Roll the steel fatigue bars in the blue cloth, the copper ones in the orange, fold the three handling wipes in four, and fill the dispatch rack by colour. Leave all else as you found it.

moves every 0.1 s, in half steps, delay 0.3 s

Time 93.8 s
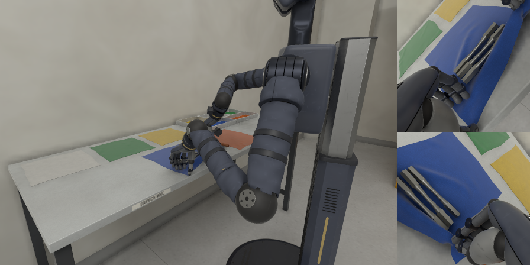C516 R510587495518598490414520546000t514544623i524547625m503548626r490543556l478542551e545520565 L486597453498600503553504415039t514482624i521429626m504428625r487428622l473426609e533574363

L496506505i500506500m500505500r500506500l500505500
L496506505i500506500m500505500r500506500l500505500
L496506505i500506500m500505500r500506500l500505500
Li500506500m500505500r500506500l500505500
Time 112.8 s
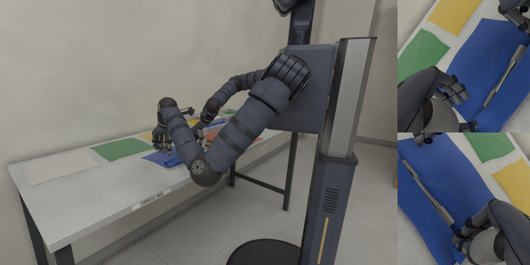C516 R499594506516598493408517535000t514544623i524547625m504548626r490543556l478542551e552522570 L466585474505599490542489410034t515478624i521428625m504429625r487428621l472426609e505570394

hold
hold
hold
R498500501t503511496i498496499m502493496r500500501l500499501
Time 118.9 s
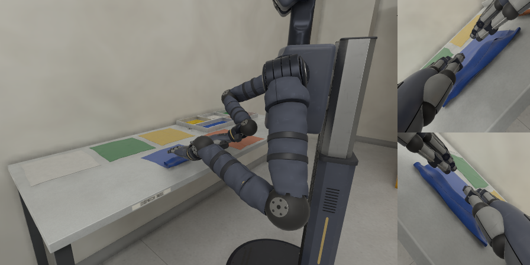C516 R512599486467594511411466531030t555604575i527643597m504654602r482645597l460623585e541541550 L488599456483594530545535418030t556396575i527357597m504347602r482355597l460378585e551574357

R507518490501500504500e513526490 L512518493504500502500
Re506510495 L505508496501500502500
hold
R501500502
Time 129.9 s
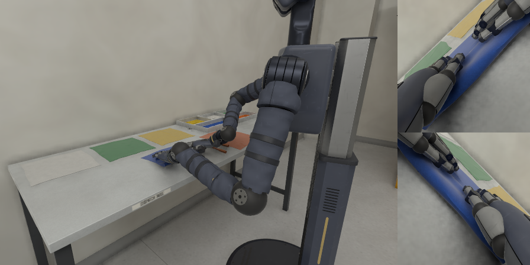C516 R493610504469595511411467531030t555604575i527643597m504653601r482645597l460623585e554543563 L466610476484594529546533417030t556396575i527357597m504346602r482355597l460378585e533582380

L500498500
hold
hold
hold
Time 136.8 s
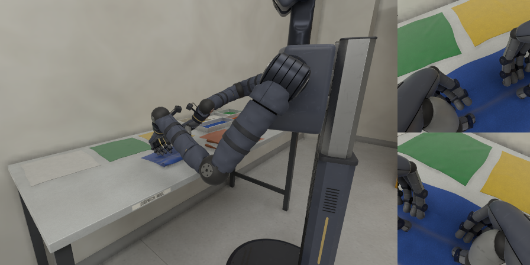C516 R479591505487592463421513560013t515531624i521558625m504559625r488561622l472562609e556531570 L464591488535592519570488430012t515467624i521441625m504440625r487440622l472438609e512575406

R502504499501500502500t499497501i500503501m500501501 L500506500501502502500
R502510499502500503500i500501500 L502510499502502503500
R503514498504502505500 L502512499504502505500
R503514498504502505500 L502512499505500504500
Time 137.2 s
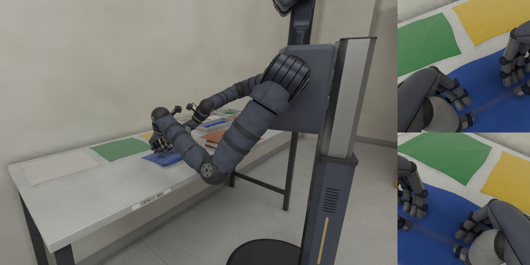C516 R479591505487592463421513560009t515535624i521558625m504559625r488560622l472562609e556531570 L464591488535592519570488430011t515466624i521440625m504440626r488440622l472438609e512575406

R503512498504502505500 L502512499504500502500
R502508499 L500510500502502503500
R500506500503500500500
Rt500501500
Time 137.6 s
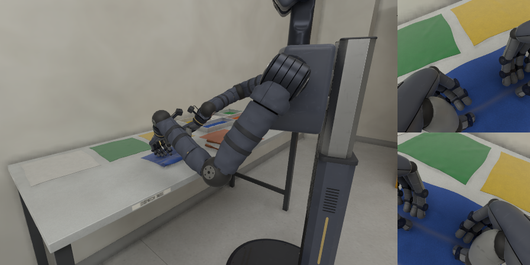C516 R479593505484592465421509561011t515534624i521559625m504559625r488560622l472562609e557534570 L464593488532592521570491429011t515466624i521440625m504440626r488440622l472438609e514577405

R498506501 Lt499503501
hold
Rt499502500
Rt499498500i500504500m500504500r500503500l500504500 L503502500t499506500i500497500m500497500r500497500l500497500
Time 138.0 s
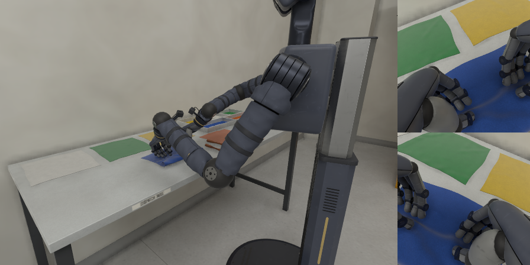C516 R480594505482592466421507561011t515533624i521559625m504559625r488560622l472562609e557534569 L464594488531593521569493428009t516464624i521440625m504441626r488440622l472438609e515577404

R502506499t498497500i500505500m500505500r500504500l500505500 L503502498t499509500i500495500m500495500r500495500l500495500
R506506495501502502500t498496500r500504500 L506502495501500502500t499510500i500496500r500496500
R510506490 L510500490t499509500
R513504488501500502500 L512500489
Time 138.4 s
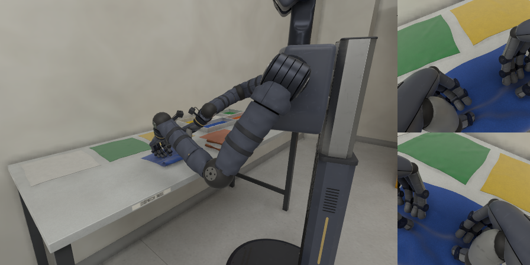C516 R480594505482592466421507561013t516532625i521560625m504560625r487561622l472562609e557534569 L464594488531593521569493428010t515465624i521440625m504440626r487439622l472438610e515577404

R513502488 L513500488t499504501
R513502488 L513502488503500500500
R512502489t499498500 L512502489t499501501
R510502490501500502500 L508502491
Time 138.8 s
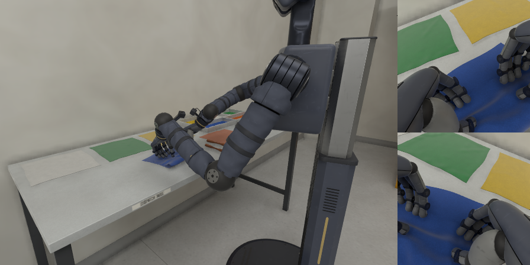C516 R481594503481592467422506562019t515530624i521564625m504564625r487565622l472567609e557536569 L466594486531593522569494428023t515474624i521436625m504436626r487435622l472433610e516578402

Rt499497500 L506502495t499500500
Lt499500500
R502502499 Lt499500500
Lt499500501
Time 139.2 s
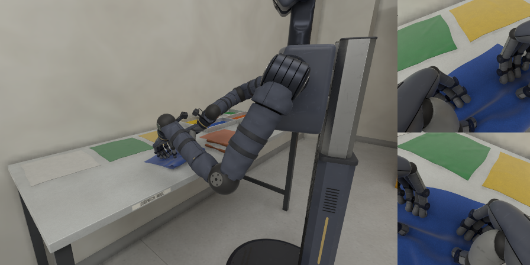C516 R484594501480593468422505562019t515530624i521564625m504564625r487565622l472567609e557537568 L468595484530593523569495428023t515473624i521436625m504436626r487435622l472433610e519579399

Lt499499501
Rt499495501i500502500m500503500r500502500l500503500 Lt500502500i500498500m500498500r500498500l501498500
R503502498t499492501i500505500m500505500r500504500l500505500 L502500499t500505500i500495500m500495500r500495500l501495500
R505500494i500504500m500504500r500504500 L505500494t500506500l500496500
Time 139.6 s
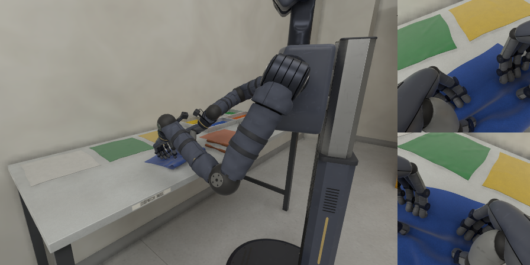C516 R484594501480592468422505562020t515529624i521564625m504564625r487565622l472567609e557537568 L469595484530592523569495428022t515472624i521436625m504436626r487435622l472433610e519579399

R510500490t499493500e496496498 L510500490501500502500t500506500
R512500489 L512502489
R513500488 L513502488
R512502486501500502500t500498500 L512500486t499502500
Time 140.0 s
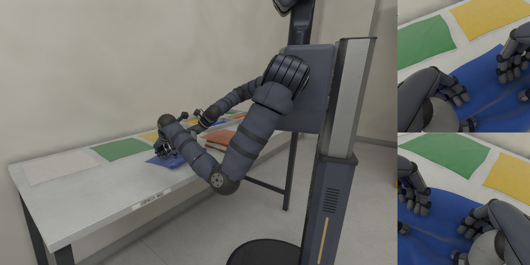C516 R485594500480592468422505562028t515525625i521568625m504568625r487568622l472571609e557537568 L469594483530592523569495428028t515474625i521432625m504432626r487431622l473429610e519579398

R510502487t500499500 L510500487
R510500490 L510500490t499501500
R505500494t500501500m500499500r500496500l500496500
Rt501506499i500497499m500498499r500494500l500494500 L503502498
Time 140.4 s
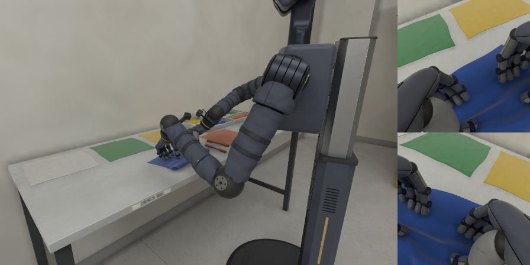C516 R487594498480592468422504562032t514522624i521568625m504569625r487569622l472571609e556538567 L472594481530593523569496428031t515477624i521431625m504431626r487430622l472429610e522580396

R500500500t501511498i500495499m500497499 Lt499500500
Rt501510498i500495499m500497499l501497500
Rt500506499r500498500l501498500
Rt500501500r500498500l500498500
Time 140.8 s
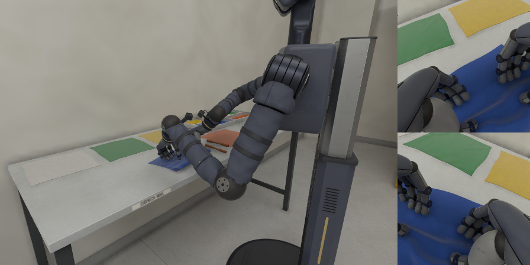C516 R489595496480593468421504562029t515524624i521568625m504568625r487566622l472568609e556538567 L473594479530593523569496428031t515477624i521431625m504431626r487430622l472429610e523580394

Rt499498501i500500501r500498500l500498500
R497500502t499492502i500506501m500504501r500507500l500507500
Rt499492502
Rt499492502
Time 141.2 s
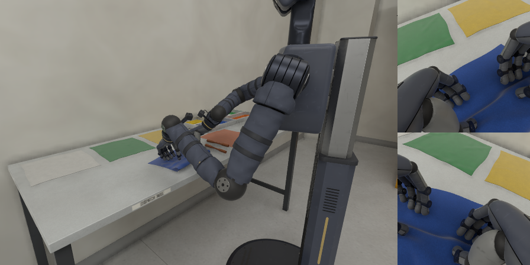C516 R489594496480593468421504562018t516532623i521563624m504565624r487562622l473565609e556538567 L473594479530593523569496428030t515475624i521431625m504431626r487430622l472429610e523580394

R500502500 Lt499501501
hold
L500500500
Rt500500499
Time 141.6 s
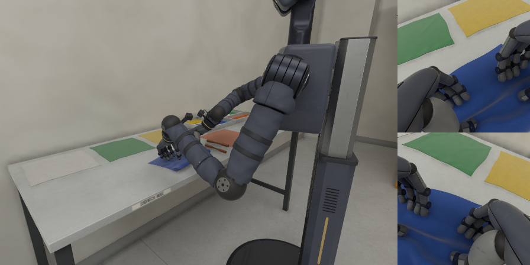C516 R488594496480593468421504562030t515524625i521569625m504569625r487569622l473571609e556538567 L473595479530593523569496428030t515475624i521431625m504431626r487430622l472429610e523580394

hold
hold
Rt499501500
Rt499498500i500503500m500503500r500504500l500504500 Lt499504500i500498500m500499500r500498500l500498500
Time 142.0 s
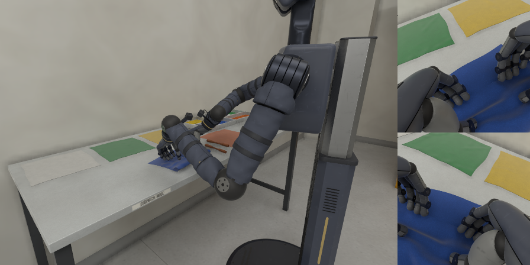C516 R488594496480593468421504562032t515522625i521569625m504569625r487569622l473571609e556538567 L473594479530593523569496428029t515475625i521431625m504431626r487430622l472429610e523580394

R500492500 L500492500t499505500m500498500l500497500
R500480503t499497500m500503500l500503500 L498482501
R500476503t500499500 L497478500
R501478504 L497478500t500499500
R497484510502496499500t501501500 L490484500500500503500
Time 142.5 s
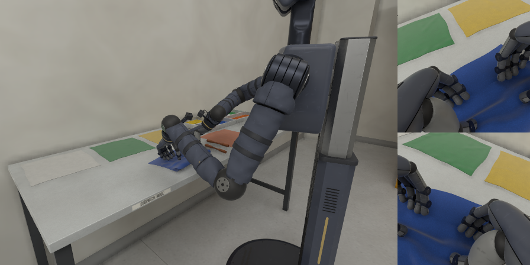C516 R488594496480593468421504562035t515522624i521571625m504571625r487572622l472574609e556538567 L473594479530593523569496428033t515477625i521429625m504430626r487429622l472427610e522580394

R492490516504492499500 L484490499498500504500t501498500
R486494525508488497500 L473494497495500506500
R481496534512482493500e500464517 L465494496492500509500
R478496541514478492500e499458516 L458494496490500513500
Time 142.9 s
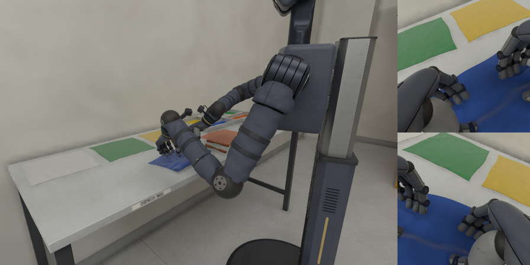C516 R488589498480593468421504561037t515521624i521572625m504572625r487573622l472575609e556536568 L472590479529593523569496428035t514479625i521429625m504429626r487428622l472426610e520579395

R476498545517476493500 L455494496488500514500
R475496543517476493500 L458496496486500515500
R477496539517476493500 L460498497487500517500
R479498533517482493500 L467498499491502514500
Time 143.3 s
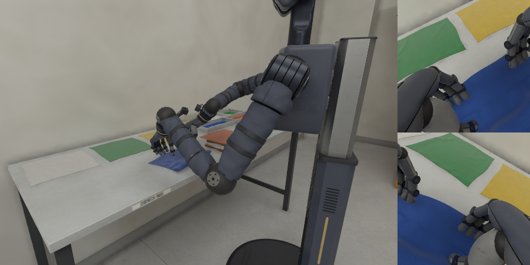C516 R485589505488596474414503551036t515521624i521572625m504572625r487573622l472575609e557529572 L465588478523596518569497428034t515478625i521429625m504429626r487428622l472426610e515577396

R483498525515488494500 L476500501491502512500
R491502514513492498500 L486504501491500512500
R494508509512494499500 L493508500493500510500
R496514505512498499500 L498514501494500509500
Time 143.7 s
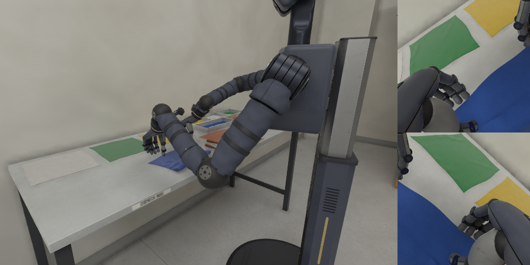C516 R480588514497599485407502536036t515521624i521572625m504572625r487573622l472575609e556523573 L456588477512599509569498428034t515478625i521429625m504429626r487428622l472426610e510573398

R497518502510498497500 L498520501494500509500
R498520501509498498500 L498520501496500508500
R498518501507500500500 L500518500496500505500
R498512501504500499500 L500512500498500504500
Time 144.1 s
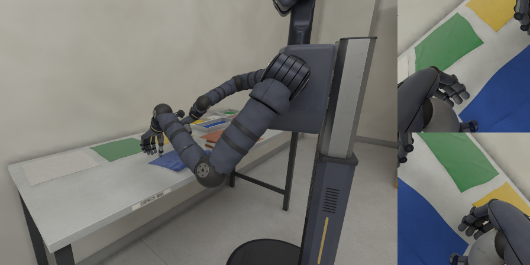C516 R478590517499600494405501532036t515521624i521572625m504572625r487573622l472575609e554522572 L453590477505600503569499428034t515478625i521429625m504429626r487428622l472426610e509573398

hold
hold
hold
hold
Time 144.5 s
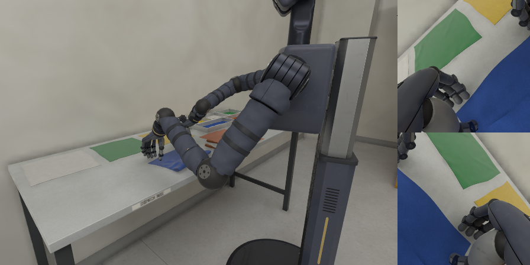C516 R478594517500600500405500531036t515521624i521572625m504572625r487573622l472575609e552523570 L453594477500600500569500428034t515478625i521429625m504429626r487428622l472426610e510574398

hold
R502498499
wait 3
R500504500e497496500 L502504499
R503510500e496496498 L502508499
R504514499e498504497 L500512500
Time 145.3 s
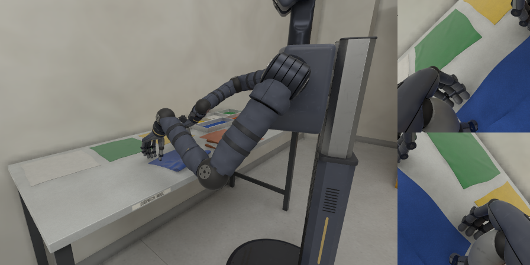C516 R478593517500600500405500531036t515521624i521572625m504572625r487573622l472575609e552523570 L453594477500600500569500428034t515478625i521429625m504429626r487428622l472426610e510574397

R506516498 L500514500
R503514498 L500514500
R502510499 L500510500
R502506499 L500506500
